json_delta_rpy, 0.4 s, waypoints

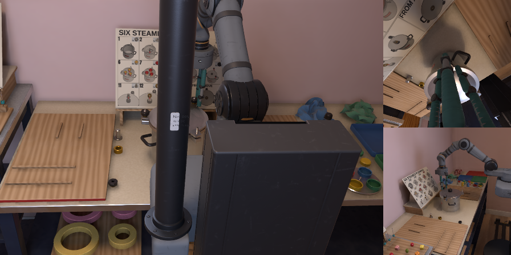R 648 31 181, 1 1 -100, -1 -100 -1, 43. Base. Camera -600 219 864, 83 -12 -54, -11 -99 7

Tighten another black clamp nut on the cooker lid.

{"arm": {"position": {"x": -0.1, "y": -0.1, "z": 0.1}, "rotation": {"roll": 0.0, "pitch": 0.0, "yaw": 9.8}}, "base": {"forward": 0.0, "left": 0.2, "turn_left": 0.0}}
